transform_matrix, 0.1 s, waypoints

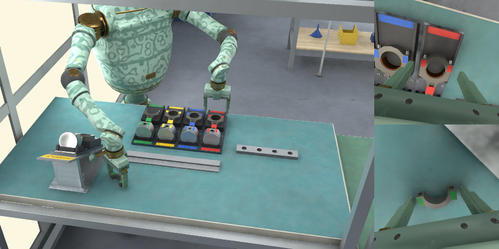R 528 -448 18, 0 0 -100, -100 -2 0, 90. L 497 110 92, 1 -1 -100, 77 64 0, 88. Base. Camera 1663 -1069 1152, -62 54 -57, 65 76 1
right matrix: 0.024 -1.000 0.002 0.528 -1.000 -0.024 0.001 -0.448 -0.001 -0.002 -1.000 0.018; gripper: 0.090
left matrix: -0.642 0.767 0.007 0.497 0.767 0.642 -0.011 0.110 -0.013 -0.001 -1.000 0.092; gripper: 0.088
base: 0.000 0.000 0.000

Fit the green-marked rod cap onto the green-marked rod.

right matrix: 0.024 -1.000 0.002 0.528 -1.000 -0.024 0.001 -0.448 -0.001 -0.002 -1.000 0.019; gripper: 0.055
left matrix: -0.642 0.766 0.006 0.497 0.766 0.642 -0.004 0.110 -0.007 0.003 -1.000 0.092
base: 0.000 0.000 0.001
